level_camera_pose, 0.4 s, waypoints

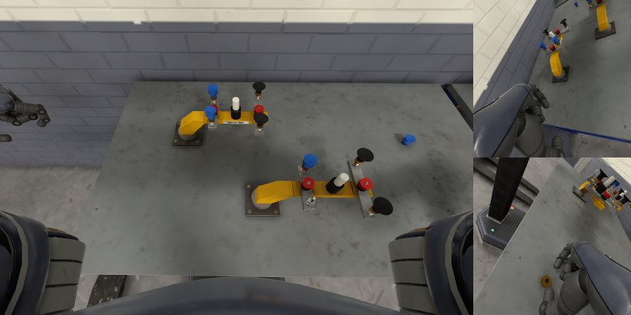R 621 576 83, 0 100 0, -98 0 18, 21, tips 16 22 107, 17 72 108, 6 44 73, -10 40 66, -21 39 59. L -453 356 266, 0 100 0, -82 0 -57, 33, tips 15 -14 109, 15 -80 110, 6 -43 74, -10 -40 66, -22 -39 59. Base. Head 0 60. Camera 593, 0 87 50, 100 0 0
R655644271500600500402500518021t500500500i500500500m500500500r500500500l500500500 L387589316500600500418500443033t500500500i500500500m500500500r500500500l500500500 B500500500 E500500

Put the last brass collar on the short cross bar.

R655648271500600500402500518021t500499499i500497499r499500501
